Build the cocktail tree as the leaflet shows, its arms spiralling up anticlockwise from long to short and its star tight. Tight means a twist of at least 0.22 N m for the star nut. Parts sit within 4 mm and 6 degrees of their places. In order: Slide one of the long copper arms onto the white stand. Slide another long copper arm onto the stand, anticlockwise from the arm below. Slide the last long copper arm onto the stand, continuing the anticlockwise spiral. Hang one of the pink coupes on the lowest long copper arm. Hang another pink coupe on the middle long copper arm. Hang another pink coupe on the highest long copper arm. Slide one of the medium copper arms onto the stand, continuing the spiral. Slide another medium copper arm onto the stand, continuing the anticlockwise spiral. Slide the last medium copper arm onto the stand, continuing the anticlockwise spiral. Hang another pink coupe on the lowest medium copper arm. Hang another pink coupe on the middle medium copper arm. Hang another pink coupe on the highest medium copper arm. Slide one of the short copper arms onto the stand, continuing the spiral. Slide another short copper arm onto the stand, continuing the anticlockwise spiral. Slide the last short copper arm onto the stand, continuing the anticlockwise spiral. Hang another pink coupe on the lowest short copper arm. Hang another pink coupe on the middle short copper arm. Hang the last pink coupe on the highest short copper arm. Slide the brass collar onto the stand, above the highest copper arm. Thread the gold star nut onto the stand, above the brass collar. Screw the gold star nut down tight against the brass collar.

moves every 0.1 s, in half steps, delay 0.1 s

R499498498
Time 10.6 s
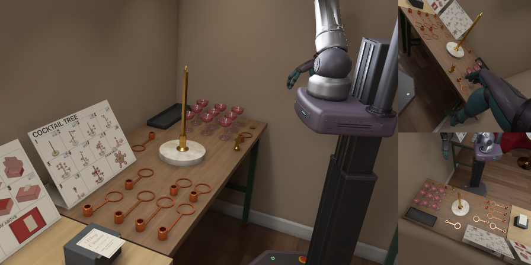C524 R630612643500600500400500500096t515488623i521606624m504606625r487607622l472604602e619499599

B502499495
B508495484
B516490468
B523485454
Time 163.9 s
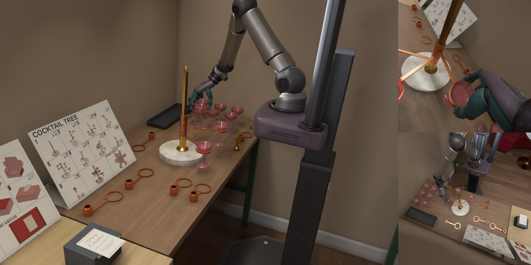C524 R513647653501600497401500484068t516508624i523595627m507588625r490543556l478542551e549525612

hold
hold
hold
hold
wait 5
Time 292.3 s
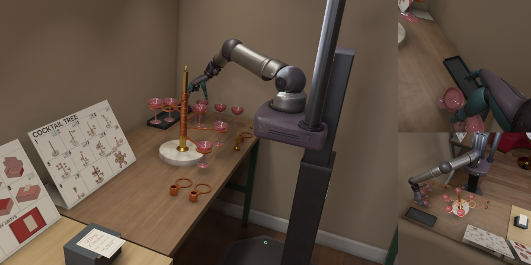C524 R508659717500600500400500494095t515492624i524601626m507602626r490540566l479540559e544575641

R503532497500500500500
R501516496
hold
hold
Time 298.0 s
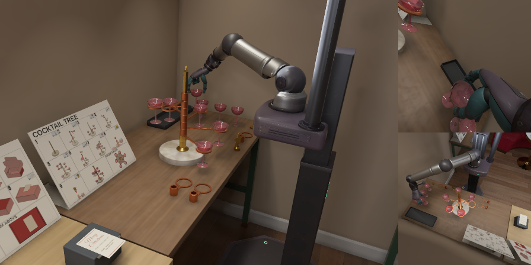C524 R506642715500600500400500494066t515507625i524589626m507588625r490543556l478542551e543563636

R473416454
R468422446
R463428437500498500500
R460436430
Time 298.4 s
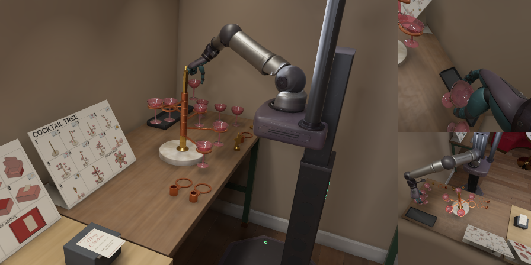C524 R502630709500600500400500493066t515507625i524589626m507588625r490543556l478542551e539555630

R457442427e473452435
R456444429500498500500e475458438
R454448430500496500500e477462438
R454450430e482464442
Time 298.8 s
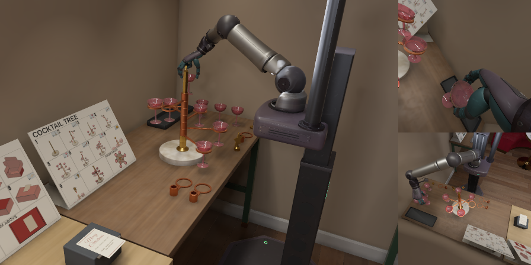C524 R495620697500600500400500492066t515507625i524589626m507588625r490543556l478542551e535545619

R454452430e484464442
R454452428498498500500e488466441
R455450426498496500500e490466442
R453452424e493468440
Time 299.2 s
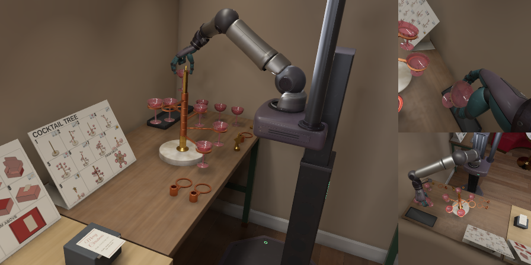C524 R485610684500600500400500490066t515507625i524589626m507588625r490543556l478542551e532537606

R456454423e496468437
R458454421500498500500e498468437
R460456422500496500500e499470438
R460460422t501512499i499495500e501472438
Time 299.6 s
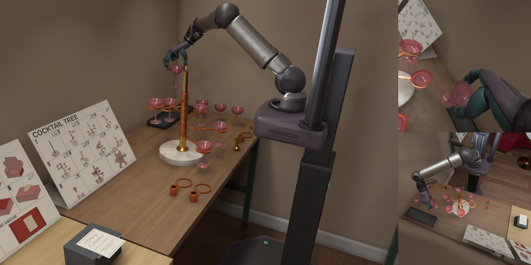C524 R478603671500600499401500489066t515507625i524589626m507588625r490543556l478542551e532532595

R463464418500496500500e503474439
R464466414e506474436
R467472411500496500500
R467476411
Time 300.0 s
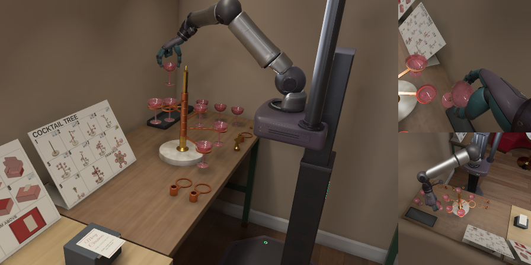C524 R472598659500600500401500487066t516508624i524589625m506588625r490543556l478542551e532528587

R472480410500496500500
R473482411e514478438
R478484408500496500500e516480438
R479488406e515484440
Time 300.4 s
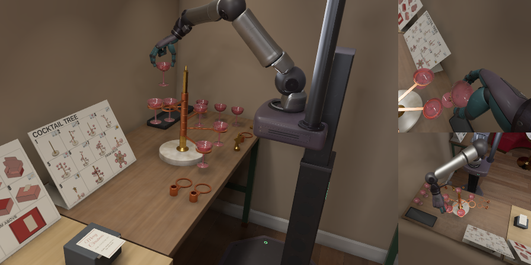C524 R465594642500600500401500485066t516508624i524589625m506588625r490543556l478542551e535523574

R481492404500496500500e519484441
R482494402500496500500
R486494403500496500500
R490494404500496500500
